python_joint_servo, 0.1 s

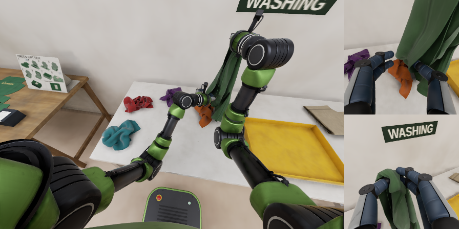R joints -4 47 127 15 -91 95, 691 -214 572, 91 -37 -17, -37 -93 0, 0, tips 0 -15 143, 12 -3 144, -12 -4 145. L joints -26 23 109 37 -70 78, 664 -119 280, 85 -31 -42, -34 -94 0, 32, tips 0 25 146, 12 -24 147, -12 -24 147. Torso joints 541. Base. Head 8 52. Camera 109 10 760, 61 9 -79, 14 -99 0
right.servo_j([-0.062, 0.820, 2.209, 0.260, -1.588, 1.655])
right.gripper.move(0.000)
right.move_thumb(0.000, -0.015, 0.143)
right.move_index(0.012, -0.003, 0.144)
right.move_middle(-0.012, -0.004, 0.145)
left.servo_j([-0.457, 0.403, 1.904, 0.647, -1.214, 1.363])
left.gripper.move(0.032)
left.move_thumb(0.000, 0.025, 0.146)
left.move_index(0.012, -0.024, 0.147)
left.move_middle(-0.012, -0.024, 0.147)
torso.move(0.541)
base.move(0.000, 0.000, 0.000)
head.move(0.140, 0.907)

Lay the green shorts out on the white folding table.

right.servo_j([-0.063, 0.820, 2.209, 0.260, -1.588, 1.656])
right.move_thumb(0.000, 0.010, 0.129)
right.move_index(0.012, -0.021, 0.132)
right.move_middle(-0.012, -0.024, 0.132)
left.gripper.move(0.024)
left.move_thumb(0.000, 0.020, 0.146)
left.move_index(0.012, -0.019, 0.147)
left.move_middle(-0.012, -0.019, 0.147)
